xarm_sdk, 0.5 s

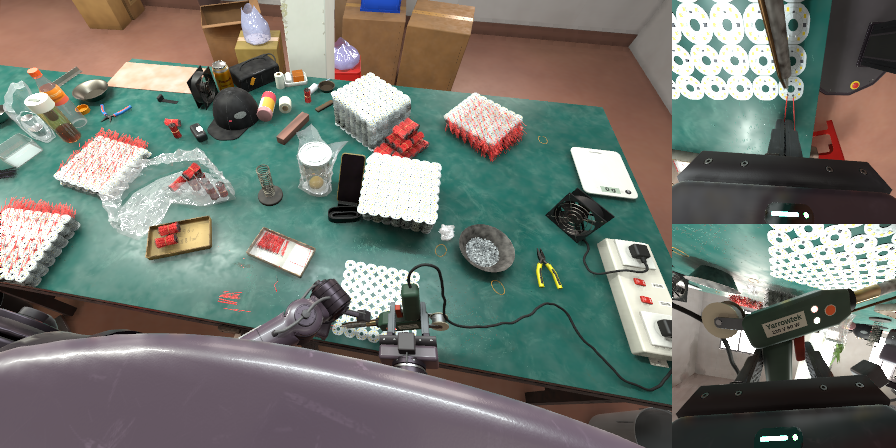R 345 -102 896, 97 5 -22, -12 95 -30, 54. L 310 100 765, 2 16 -99, -100 7 -1, 0. Base. Head 12 58. Camera 120 14 1567, 52 11 -85, 21 -98 0
right.set_servo_cartesian([345.0, -101.8, 895.9, -127.2, 68.2, -122.3])
right.set_gripper_position(419)
left.set_servo_cartesian([309.9, 99.8, 764.5, -179.7, 9.4, -94.1])
left.set_gripper_position(4)
base.move(0.0, 0.0, 0.0)
head.move(12.0, 57.9)

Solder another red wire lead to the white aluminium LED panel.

right.set_servo_cartesian([345.1, -101.9, 896.4, -126.9, 68.2, -122.0])
right.set_gripper_position(343)
left.set_servo_cartesian([310.0, 99.0, 763.7, -179.6, 9.4, -94.1])
left.set_gripper_position(57)
base.move(-0.2, -0.2, 0.0)
head.move(11.9, 57.9)
